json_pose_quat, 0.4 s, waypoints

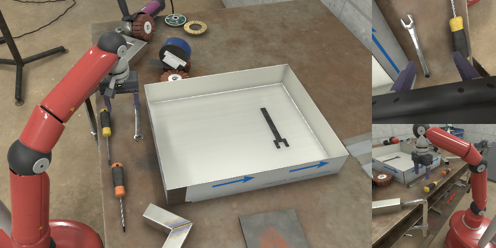R 393 279 921, -1 0 -100, -100 9 1, 74. Camera 416 -489 1669, 15 65 -74, 98 -22 0
{"arm": {"position": [0.393, 0.279, 0.921], "rotation": [0.004, 0.674, -0.739, -0.002], "gripper": 0.074}}

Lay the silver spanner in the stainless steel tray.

{"arm": {"position": [0.400, 0.272, 0.902], "gripper": 0.076}}
